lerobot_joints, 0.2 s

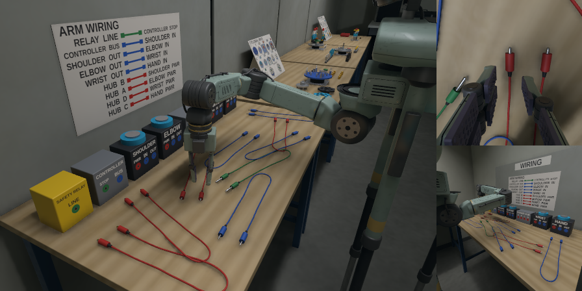R joints 10 100 -79 103 102 -99 -19, 583 329 70, 0 0 -100, 91 41 0, 30. Torso joints 618. Base. Camera 203 954 547, 41 -79 -46, -89 -46 0
{"j1.pos": 10.0, "j2.pos": 99.8, "j3.pos": -78.7, "j4.pos": 103.2, "j5.pos": 102.3, "j6.pos": -98.7, "j7.pos": -18.8, "grip.pos": 25, "t1.pos": 618.3, "forward.pos": 0.0, "left.pos": 0.0, "turn_left.pos": 0.0}

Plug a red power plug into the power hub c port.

{"j1.pos": 9.8, "j2.pos": 99.2, "j3.pos": -79.4, "j4.pos": 103.4, "j5.pos": 101.5, "j6.pos": -98.2, "j7.pos": -18.6, "grip.pos": 25, "t1.pos": 618.2, "forward.pos": 0.0, "left.pos": 0.0, "turn_left.pos": 0.0}
